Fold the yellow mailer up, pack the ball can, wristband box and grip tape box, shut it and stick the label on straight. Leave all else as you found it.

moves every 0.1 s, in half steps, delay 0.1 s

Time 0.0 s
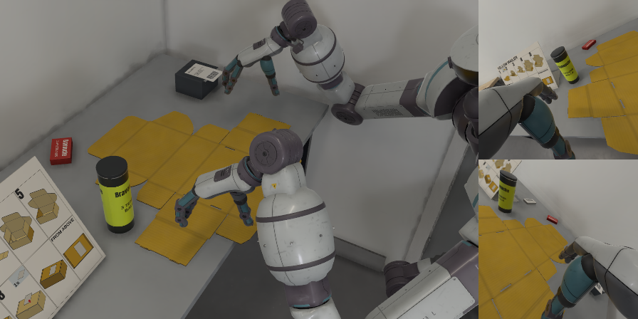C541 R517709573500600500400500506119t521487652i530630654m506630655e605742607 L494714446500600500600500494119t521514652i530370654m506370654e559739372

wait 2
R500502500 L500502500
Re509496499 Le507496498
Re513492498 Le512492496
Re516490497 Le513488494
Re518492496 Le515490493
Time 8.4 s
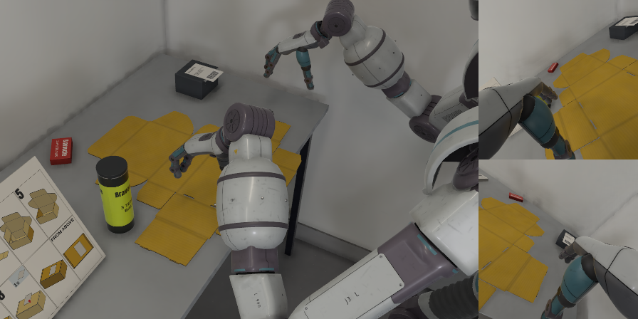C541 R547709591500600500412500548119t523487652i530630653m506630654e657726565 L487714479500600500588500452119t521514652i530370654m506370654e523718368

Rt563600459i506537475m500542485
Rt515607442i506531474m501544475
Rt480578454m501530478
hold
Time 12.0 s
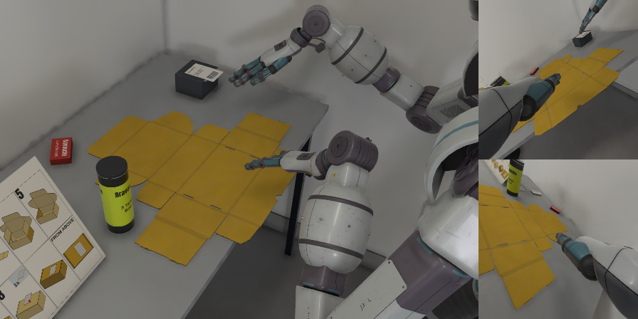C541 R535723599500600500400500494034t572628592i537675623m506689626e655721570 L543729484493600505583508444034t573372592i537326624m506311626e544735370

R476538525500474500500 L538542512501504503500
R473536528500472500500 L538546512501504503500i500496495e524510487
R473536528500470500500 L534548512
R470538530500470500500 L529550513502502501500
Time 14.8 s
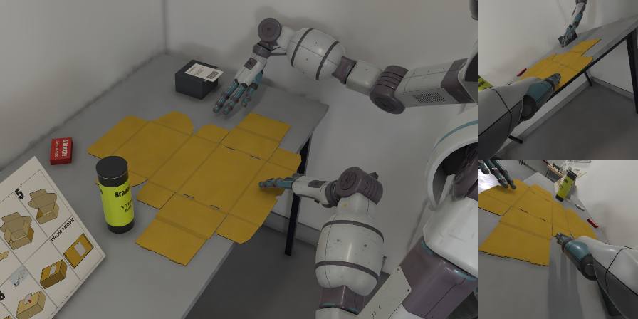C541 R517751616500600500426500432034t572628592i537675623m506689626e624707576 L554758494488599510577516439033t573372592i537327625m506311626e556740363

R492506499500496500500 L552506491e526512499
R492504499500494500500 L551510493501500504500
R494506500500494500500 L551516495
R493506502500494500500 L548522496501502503500i501496495
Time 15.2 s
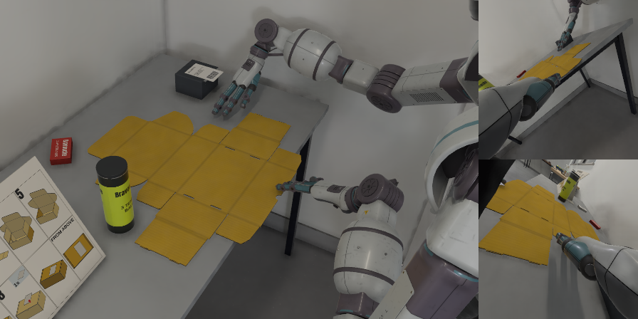C541 R515752616500600500429500430034t572628592i537675623m506689626e621706576 L565760492485598512577519438033t573372592i537326624m506311626e562743362

R492506499 L541530498501502503500i500501500e522504491
R492506499500496500500 L525538503501502503500i501497495
R494506500500494500500 L507542511501502503500
R493506502501494498500 L486538516504502501500
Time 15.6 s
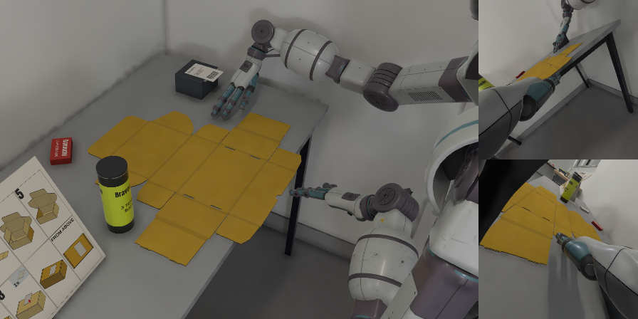C541 R514753616500600500432500427034t572628592i537675623m506689626e618705575 L573766492483598513575521438033t573372592i537328626m506311626e568744360

R491508501501494498500 L469530521504502501500e482496504
R489506500500496500500 L458520523
R492506499500496500500 L458512521501500503500i500501500
L474504514i500496495
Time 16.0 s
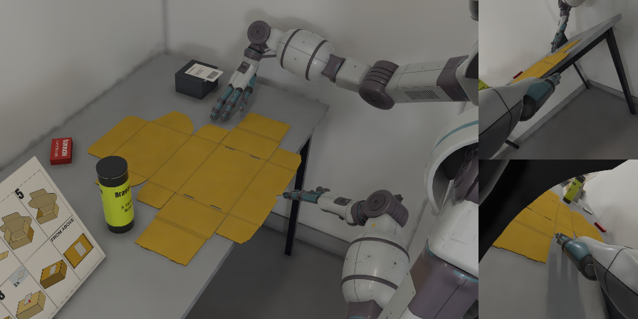C541 R512755616501600500435500424034t572628592i537675623m506689626e615703575 L568773496482597514574523437034t573372592i537326624m506311626e566744361

L492502504502500501500
hold
hold
Li500501500
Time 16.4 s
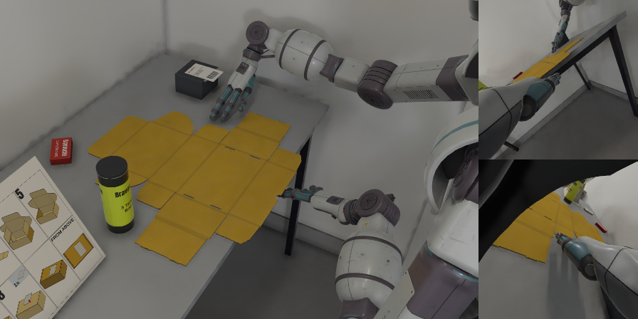C541 R511755616501600500435500424034t572628592i537675623m506689626e614703575 L565773498481597515574524438034t573372592i537325623m506311626e564743362

hold
Li500501500
Li501494493
hold
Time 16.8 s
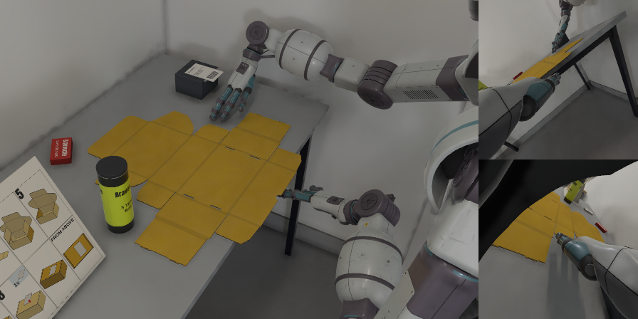C541 R511755616501600500435500424034t572628592i537675623m506689626e614703575 L565773498481597515574524438032t573372592i537329628m506311626e564743362

hold
L500488500501500503500i500501500e493496502
L497478501i500501500
L495472502503500503500
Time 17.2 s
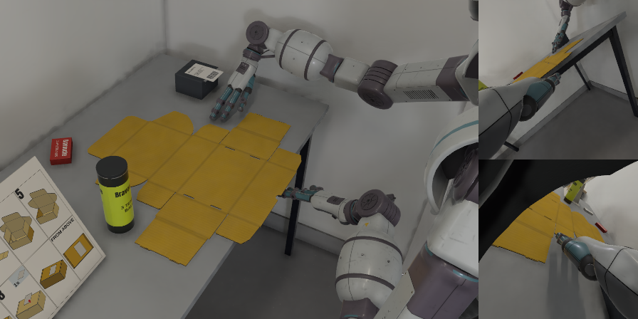C541 R511755616501600500435500424034t572628592i537675623m506689626e614703575 L565772498480597516574525438034t573372592i537326624m506311626e564743362

L495472502i501494493
L492470504503500503500m500499499
L489472507
L489474507503500503500i500501500
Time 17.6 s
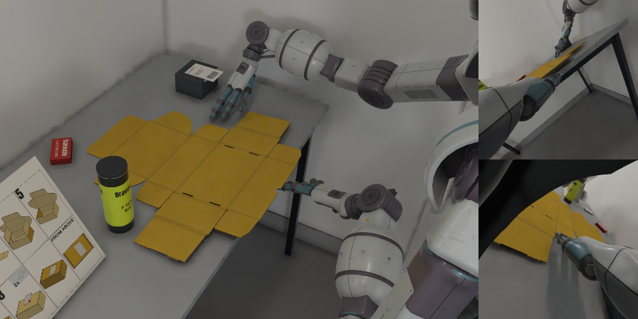C541 R511755616501600500435500424034t572628592i537675623m506689626e614703575 L563766499478596518573528438034t573372592i537326624m506311626e563743362

L487474508503500503500i500501500e486496510
L487474508503500503500
L487474508503500503500i500494493
L489476507503500503500
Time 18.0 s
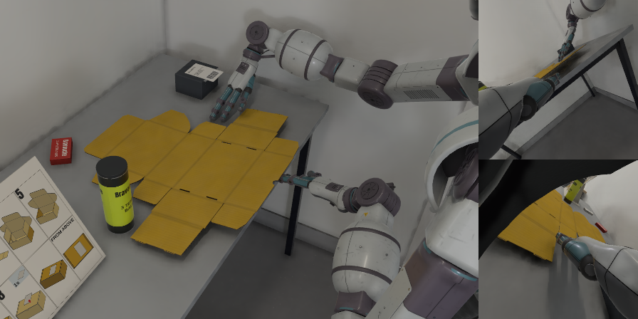C541 R511755616501600500435500424034t572628592i537675623m506689626e614703575 L561761500476595520573531439032t573372592i537329627m506310626e560742364

L488474509502500505500
L487472508
L487474508501500503500i500501500e485496512
L492484505
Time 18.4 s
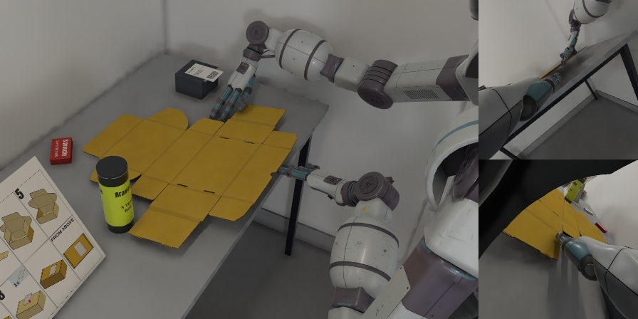C541 R511755616501600500435500424034t572628592i537675623m506689626e614703575 L558755502474594521572533439034t573372592i537325623m506310626e559742366

hold
Li501494493
hold
L501500498
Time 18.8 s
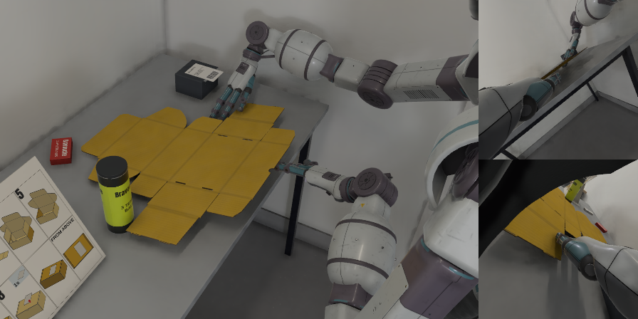C541 R511755616501600500435500424034t572628592i537675623m506689626e614703575 L557753503474594521572534439032t573372592i537329627m506310626e558742368

L506500494501502503500i500501500m500499499
L515500488i500501500
L520502486502502501500
L522502487502502501500i501494493
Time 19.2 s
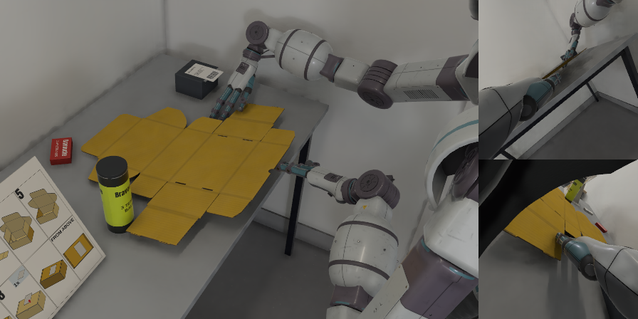C541 R511755616501600500435500424034t572628592i537675623m506689626e614703575 L558753501473594522571535439033t573372592i537329627m506310626e558742366

L521500489
L519498488501504503500e500498487
L517498487i500501500
L518496485i500501500m500501500
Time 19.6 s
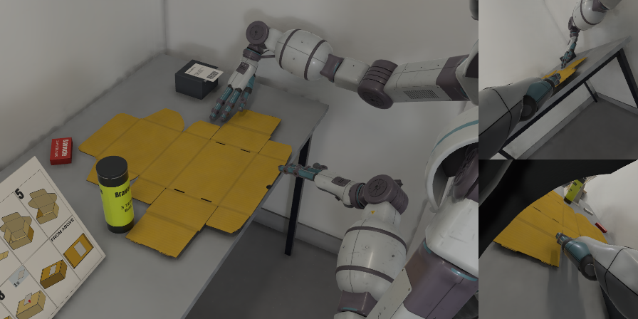C541 R511755616501600500435500424034t572628592i537675623m506689626e614703575 L563753499473593524570536438035t573372592i537325623m506310625e560742363

L519492488500502500500
L517488489500504500500i501494492
L512484491502504501500
L507482492
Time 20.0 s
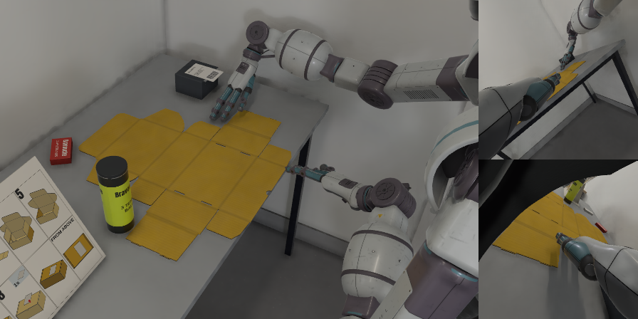C541 R511755616501600500435500424034t572628592i537675623m506689626e614703575 L567751496473593524568537437032t573372592i537329627m506311625e561742360

L504480495500502500500e491496501
L501480496499502502500
L499486497i500501500
L500496500i500497495
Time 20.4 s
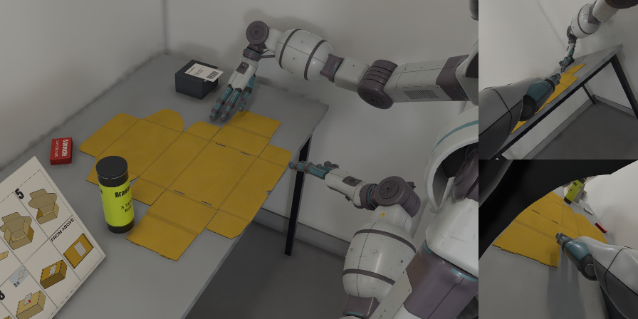C541 R511755616501600500435500424034t572628592i537675623m506689626e614703575 L568747495472593526567538436034t573372592i537326624m506311625e560741360

hold
R500500500
R499498497 L499502497
R498488482500498500500 L497516490i500501500
